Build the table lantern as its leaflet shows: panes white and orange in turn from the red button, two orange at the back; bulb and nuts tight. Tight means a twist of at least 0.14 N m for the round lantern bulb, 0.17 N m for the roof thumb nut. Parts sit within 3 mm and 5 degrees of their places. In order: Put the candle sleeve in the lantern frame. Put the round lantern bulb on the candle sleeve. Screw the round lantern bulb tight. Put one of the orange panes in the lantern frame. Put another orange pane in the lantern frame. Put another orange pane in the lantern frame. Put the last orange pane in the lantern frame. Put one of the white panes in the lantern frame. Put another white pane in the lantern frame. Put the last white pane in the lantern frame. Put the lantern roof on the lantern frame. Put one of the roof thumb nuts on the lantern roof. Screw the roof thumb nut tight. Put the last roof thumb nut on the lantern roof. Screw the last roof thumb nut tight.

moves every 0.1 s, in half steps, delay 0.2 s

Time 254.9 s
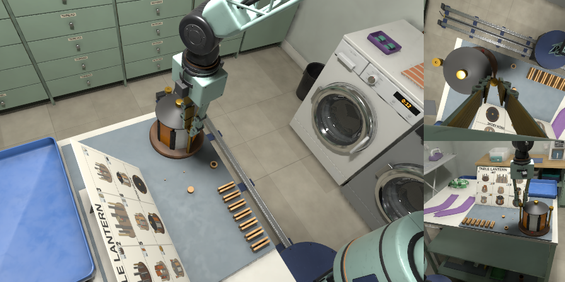C555 R513667380500600500559500419022e587501337

R501502498500580500500
R501502498500580500500
R501502498500580500500
R501502498500580500500
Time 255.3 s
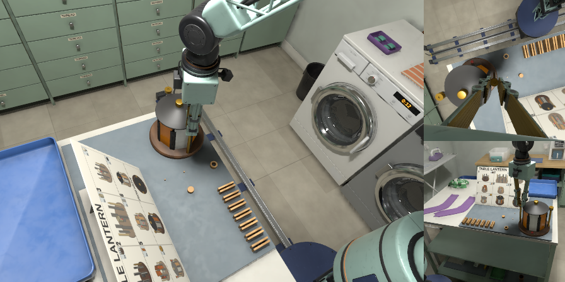C555 R513667380500600500501500400022e587501337

R501502498500578500500
R501502498500572500500
R503502497500560500500
R503500497500550500500
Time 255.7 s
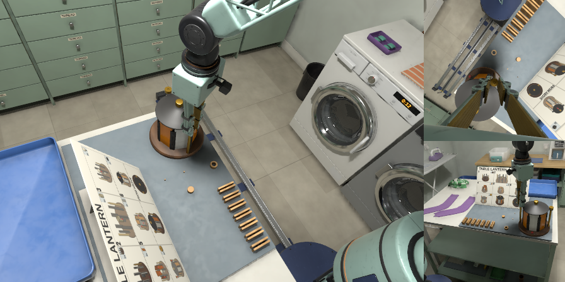C555 R513667380500600500443500418022e587501337

R503500497500546500500
R503500497498546499500
R501500498497546500500
R501500498499546502500
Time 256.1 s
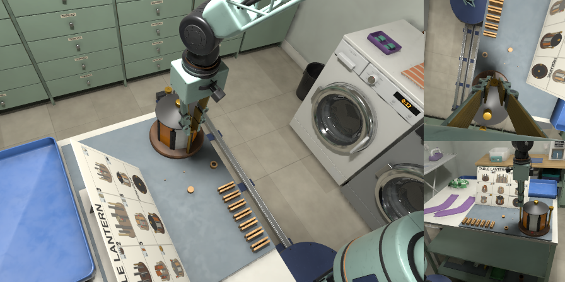C555 R514667380500600501414500448022e587501337

R501498498500546500500
R501498498500546500500
R501500498498546499500
R500500497498546499500
